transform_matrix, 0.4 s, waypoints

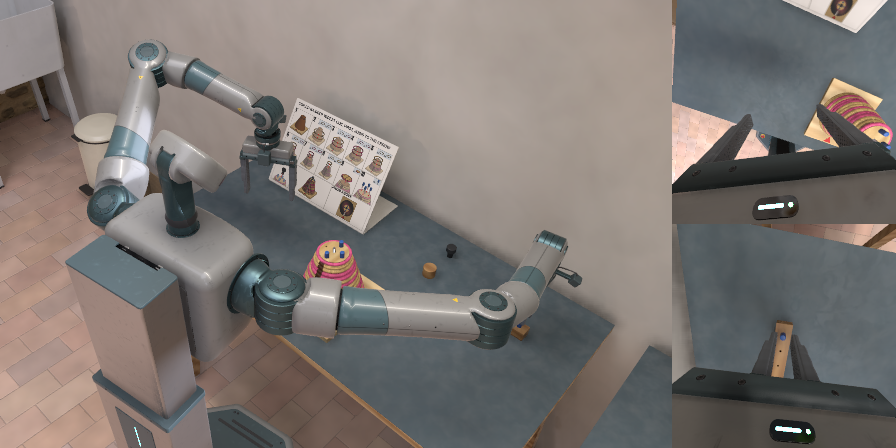R 632 -633 76, 0 0 -100, -99 14 0, 25. L 484 113 248, 0 0 -100, 36 -93 0, 120. Base. Camera -625 -791 1410, 64 39 -67, 55 -83 4
right matrix: -0.144 -0.990 0.002 0.632 -0.990 0.144 0.004 -0.633 -0.004 -0.001 -1.000 0.076; gripper: 0.025
left matrix: 0.932 0.363 -0.003 0.484 0.363 -0.932 0.001 0.113 -0.002 -0.002 -1.000 0.248; gripper: 0.120
base: 0.000 0.000 0.000

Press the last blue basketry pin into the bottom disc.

right matrix: -0.144 -0.990 0.002 0.633 -0.990 0.144 0.000 -0.629 0.000 -0.002 -1.000 0.068
left matrix: 0.932 0.362 -0.002 0.484 0.362 -0.932 0.000 0.113 -0.002 -0.001 -1.000 0.248
